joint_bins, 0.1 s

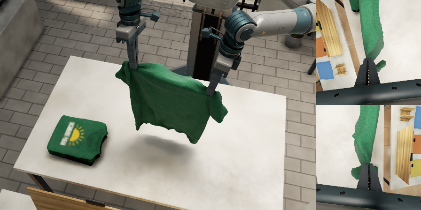R joints 113 24 -92 77 101 -88 -36, 729 -110 505, 23 12 -97, 97 -3 23, 3. L joints 113 31 -94 78 103 -88 -41, 733 176 501, 23 -13 -97, -97 -3 -23, 3. Torso joints 810. Base. Camera 1409 251 1405, -51 -20 -84, -37 93 0

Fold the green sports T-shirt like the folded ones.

126 122 126 114 123 132 118 1 125 123 127 115 124 134 119 1 128 128 128 128
